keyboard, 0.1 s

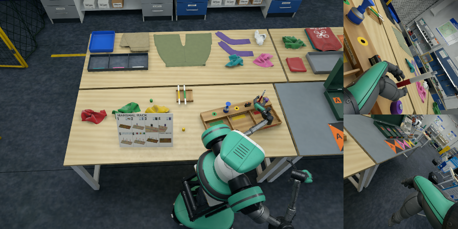R 792 1469 459, 0 100 0, 95 0 31, 96, tips 15 -12 123, 21 106 124, 4 106 125, -13 107 122, -28 104 102. L 745 1594 1171, 41 1 91, 89 -23 -39, 24, tips 15 -27 125, 24 -67 126, 7 -67 126, -10 -40 66, -21 -39 59. Base. Camera 1725, 0 84 53, 100 0 0

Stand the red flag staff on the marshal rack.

L> r3
